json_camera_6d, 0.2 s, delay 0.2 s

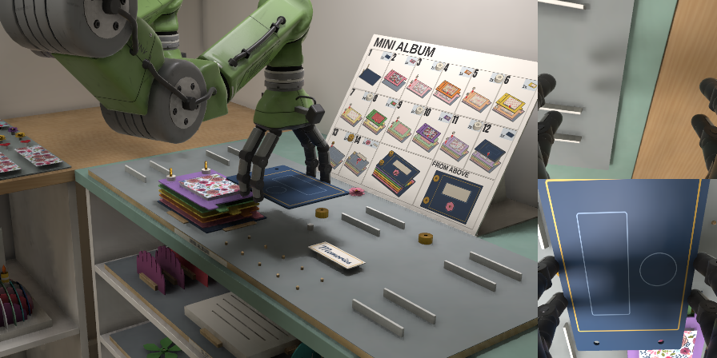R 26 4 1181, 2 95 30, -82 19 -54, 111, tips 19 -64 148, 18 63 148, -18 63 148, -18 -64 148. L -212 -125 1581, 0 95 32, -68 -24 70, 122, tips 18 69 147, 18 -69 147, -18 -69 147, -18 69 147. Base. Camera 1277, 1 -95 -32
{"right": {"position": [0.026, 0.004, 1.181], "rotation": [0.568, 0.240, -0.787, -0.823, 0.185, -0.538], "gripper": 0.111, "thumb": [0.019, -0.064, 0.148], "index": [0.018, 0.063, 0.148], "middle": [-0.018, 0.063, 0.148], "ring": [-0.018, -0.064, 0.148]}, "left": {"position": [-0.212, -0.125, 1.581], "rotation": [-0.738, 0.214, -0.640, -0.675, -0.239, 0.698], "gripper": 0.122, "thumb": [0.018, 0.069, 0.147], "index": [0.018, -0.069, 0.147], "middle": [-0.018, -0.069, 0.147], "ring": [-0.018, 0.069, 0.147]}, "base": [0.000, 0.000, 0.000]}

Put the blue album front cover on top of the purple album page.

{"right": {"position": [-0.060, -0.010, 1.228], "rotation": [0.567, 0.246, -0.786, -0.824, 0.180, -0.537], "gripper": 0.096, "thumb": [0.019, -0.053, 0.150], "index": [0.018, 0.045, 0.150], "middle": [-0.018, 0.045, 0.151], "ring": [-0.018, -0.043, 0.151]}, "left": {"position": [-0.212, -0.125, 1.581], "rotation": [-0.738, 0.214, -0.640, -0.675, -0.239, 0.698], "gripper": 0.121, "thumb": [0.018, 0.069, 0.146], "index": [0.018, -0.068, 0.147], "middle": [-0.018, -0.069, 0.147], "ring": [-0.018, 0.068, 0.147]}, "base": [0.000, 0.000, 0.000]}
